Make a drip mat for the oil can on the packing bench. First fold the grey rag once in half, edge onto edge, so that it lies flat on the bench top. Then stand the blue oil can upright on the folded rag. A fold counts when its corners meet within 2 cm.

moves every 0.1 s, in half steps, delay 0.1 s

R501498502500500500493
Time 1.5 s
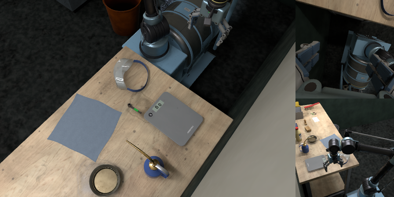C565 R555681405500600500423500564120

R476504494500502500500
R434514480500508500486
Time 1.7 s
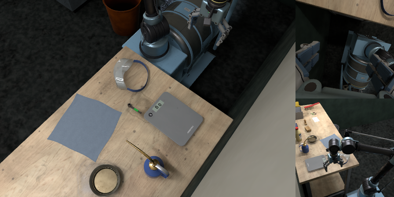C565 R555681404500600500423500564117

R404520473500510500500
R398522471498510501491
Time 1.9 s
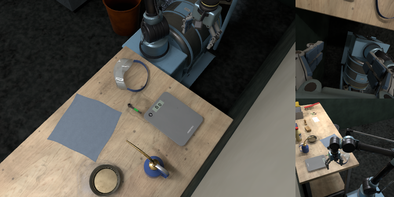C565 R546683402501600500425500566106

R399522472498510501500
R399522469500512503492
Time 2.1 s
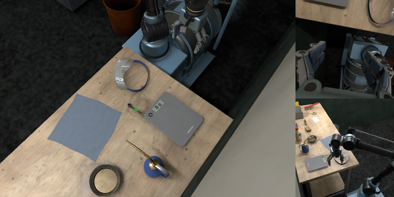C565 R535686399501600500428501569098

R399522469500512503500
R398522471498510504492
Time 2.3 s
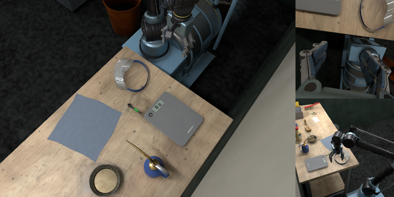C565 R524688395502600501431501572092

R398522471498510504500
R399524469498510504492
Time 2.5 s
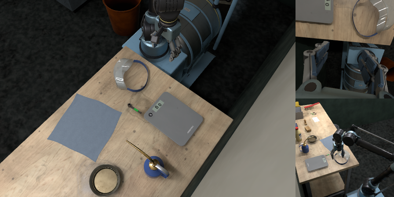C565 R512691392502600500433501574084

R399524469500512503500
R398526471500512503492
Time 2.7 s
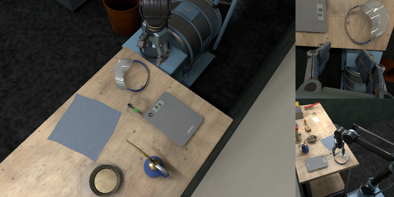C565 R502693389502600500436501577077

R396526469498510504500
R398528471498510504492
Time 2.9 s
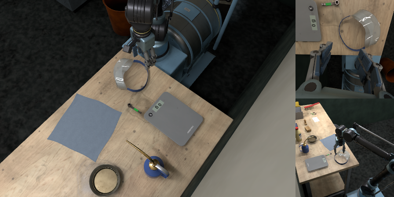C565 R490697386502600500440501580070

R399528469501510504500
R399528469501510504492
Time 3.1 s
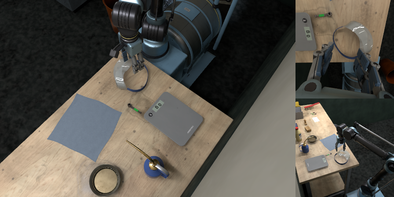C565 R479700383502600500443501582063

R399530469500510503500
R399530469500512503492
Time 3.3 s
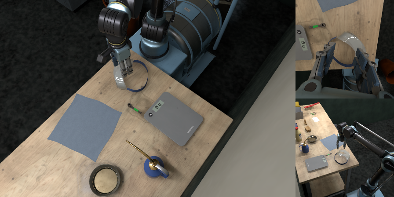C565 R468703379501600500446501584055

R399532469500512503500
R400534471500510503497
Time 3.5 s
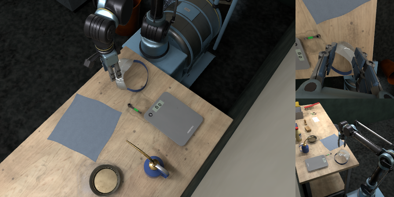C565 R458706376501600500450500586048

R400536471500510503500
R402536470500510503500
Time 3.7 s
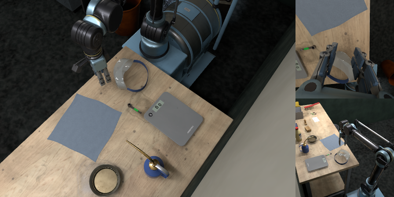C565 R447710373501600500453501588046

R403540471500510503500
R403542471500512503500
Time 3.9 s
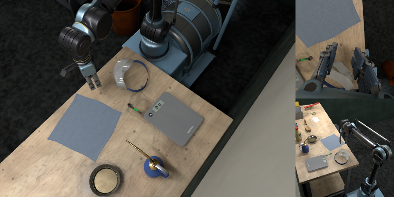C565 R436715370501600500456500590046

R406544472500512503500
R409548472500510503500
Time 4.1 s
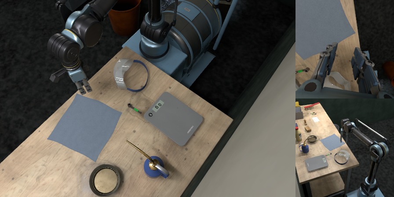C565 R426719367501600500460500592046

R431536479498506501500
R468516490
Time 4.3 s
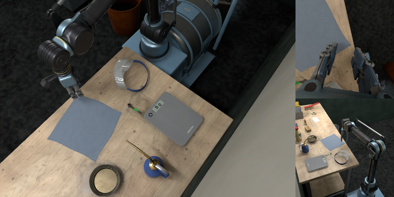C565 R416725364500600500463500593046

hold
hold
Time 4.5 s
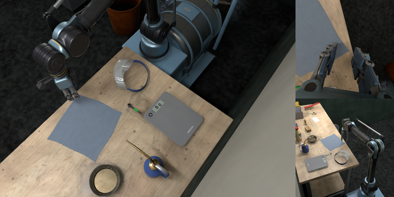C565 R414726364501600499464501593046

R501498502501502502500
hold
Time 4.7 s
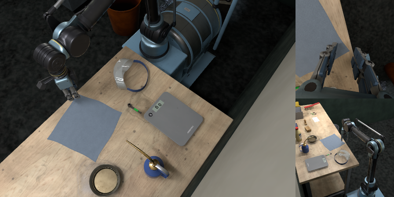C565 R414726364500600500464500593046

R504502502500500500482
R513520500
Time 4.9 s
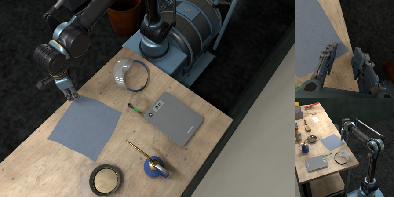C565 R414726364500600500464500593046

R519538497
R516540500
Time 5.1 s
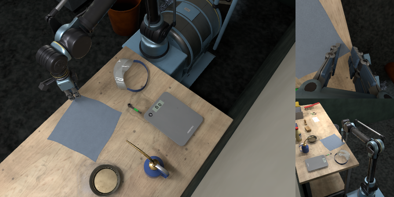C565 R416729363500600500464500593028

R508532501
R504524502
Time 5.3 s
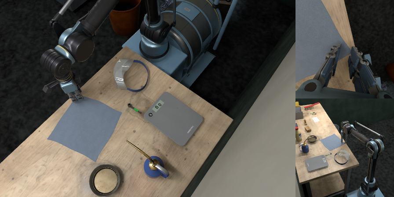C565 R417734363500600500464500593028

R501516502
R501508502
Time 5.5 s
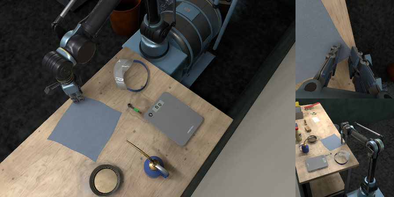C565 R417736363500600500464500593028

R501506502500502500500
hold
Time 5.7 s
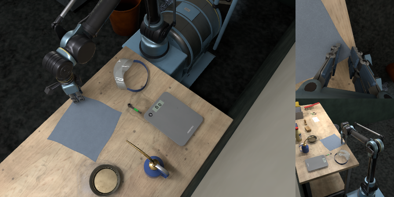C565 R417736363500600500464500593028

hold
R502506499500500500493
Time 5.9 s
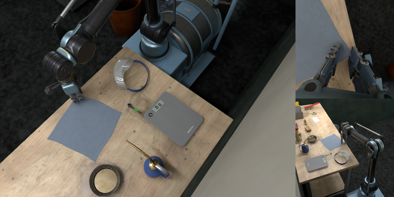C565 R417736363500600500465500594027

R503504495500500500490
R504504492500500500490
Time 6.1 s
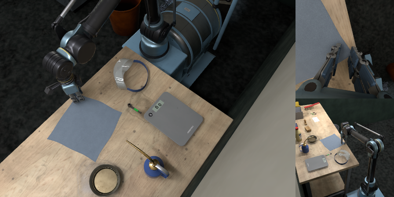C565 R417736363500600500465500594020

R504504492500500500491
R505506491500500500492
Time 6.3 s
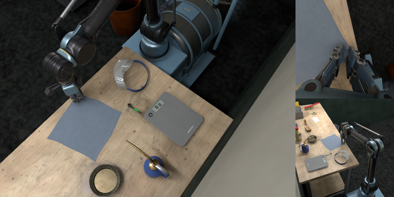C565 R417736362500600500465500594013

R505506491
R505504493500500500495
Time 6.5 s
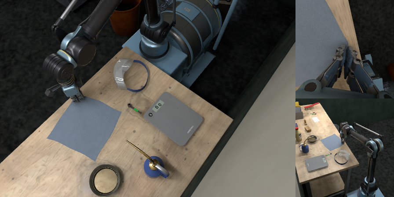C565 R418737361500600500465500594005

R505502493499498498500
R507480489499494498500
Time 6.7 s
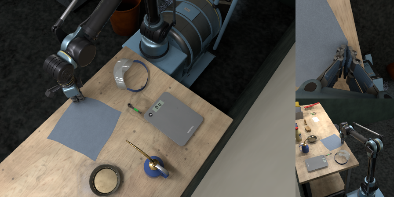C565 R418737360500600500465500594002

R509458482500486500500
R517456473498478501500
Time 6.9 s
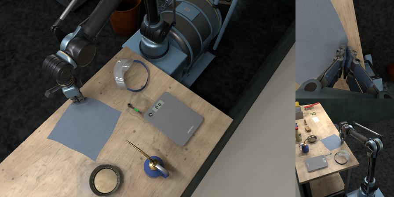C565 R419734359500600500462500592002

R520468465498474501500
R515482474500482500500
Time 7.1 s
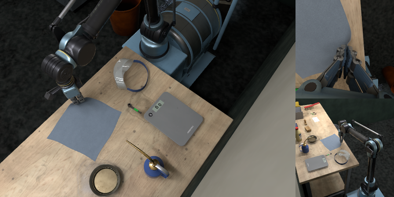C565 R420730355500600500454500589002

hold
R501496502
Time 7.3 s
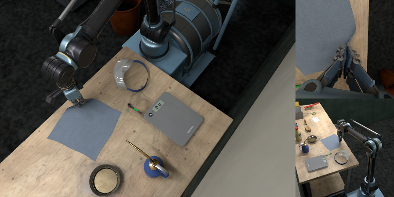C565 R422729353500600500449500586002

hold
hold
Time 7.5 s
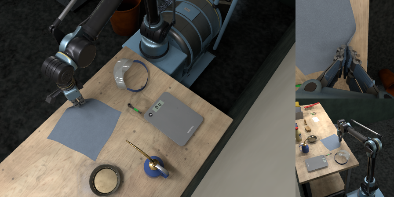C565 R422729353500600500449500586002

hold
R503496503
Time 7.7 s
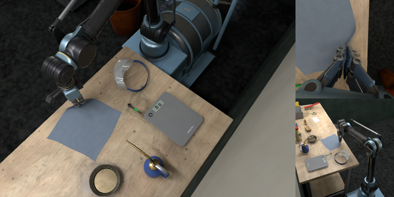C565 R422729353500600500449500586002

R501494504
hold
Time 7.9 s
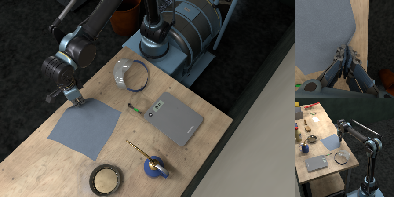C565 R422728353500600500449500586002

hold
hold
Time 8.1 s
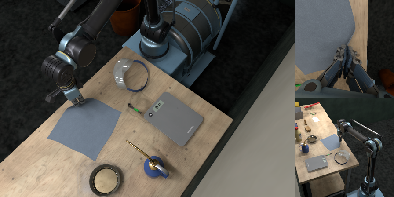C565 R422728353500600500449500586002

R517494480500484500500
R535490458500468500500
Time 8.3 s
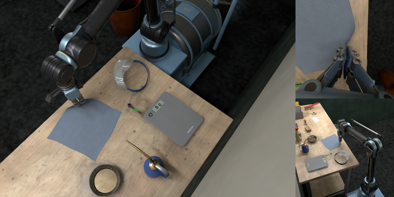C565 R422728353500600500448500585002

R545492447500462500500
R547494450500462500500
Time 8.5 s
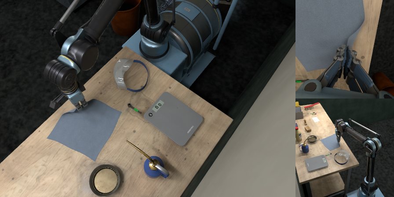C565 R426727347500600500437500577002

R551496452497462500500
R554498458497464500500
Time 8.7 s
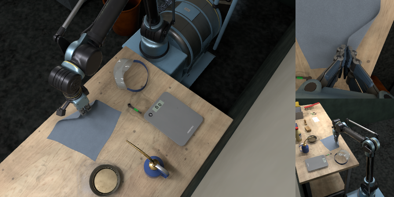C565 R431727342500600501426499568002

R550500469500464500500
R544502481500462500500
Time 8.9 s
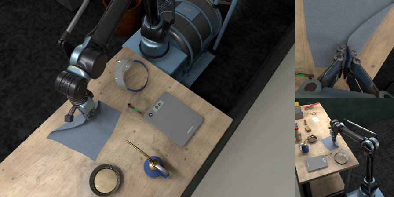C565 R437727337500600500418500557002

R538506492499462498500
R534506500499464498500
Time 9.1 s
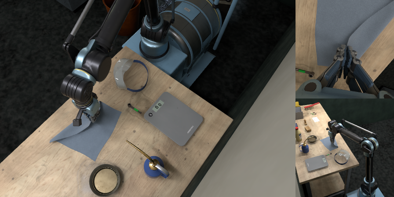C565 R441728335500600500410499544003

R531506506500464500500
R528504508500462500500
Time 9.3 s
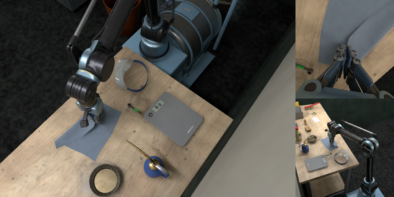C565 R444729335500600500405500532003

R525504511500462500500
R526504512500464500500
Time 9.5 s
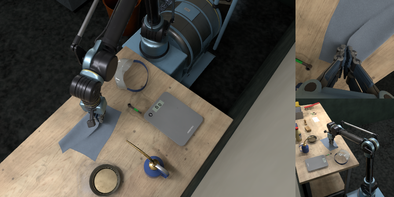C565 R447730336500600500402500518003

R527504517500464500500
R527504517499464498500
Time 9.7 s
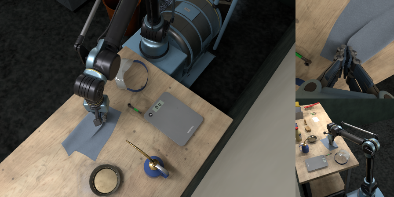C565 R450730337500600500400500504003

R527504517499464498500
R527506517500462500500
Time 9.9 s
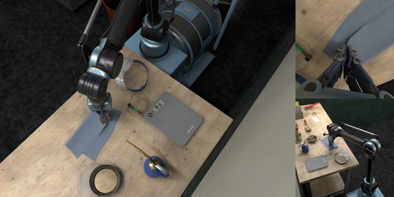C565 R452731339500600499400500491003

R533510514500464500500
R537512511502468499500
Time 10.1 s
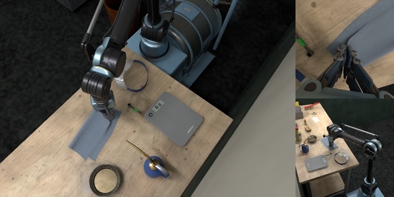C565 R455732341500600500403500477003

R526508507502480499500
R509502505500492500500
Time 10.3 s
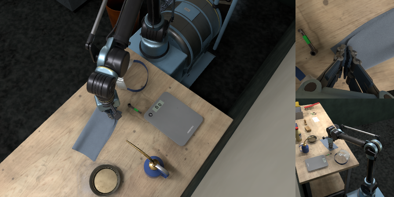C565 R459734341500600500406500466003

R501498502
R501496502
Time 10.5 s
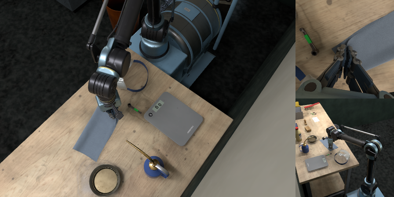C565 R460734342500600500406500465003

hold
hold
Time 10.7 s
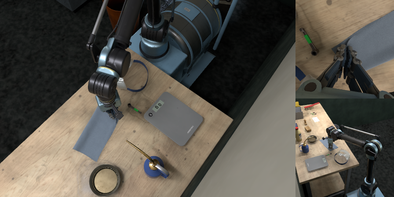C565 R460734342500600500406500465003

hold
R498494501505500488519
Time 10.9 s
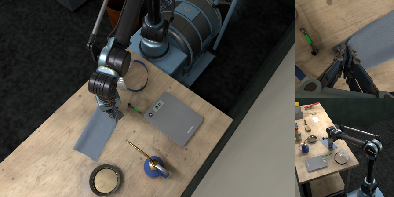C565 R460734342500600500406500465003

R496490498511500475527
R495494497511500470500
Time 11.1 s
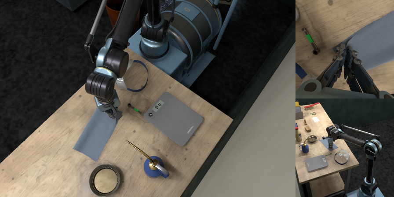C565 R459733342506600502407507465012

R500498500511500470500
R507498505513500471500
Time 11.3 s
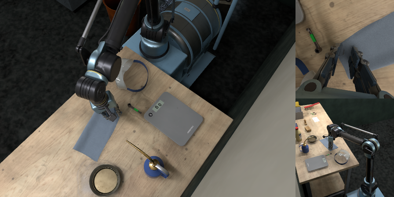C565 R459733341518598506408519466030

R515498508511500475500
R525496511506500485500
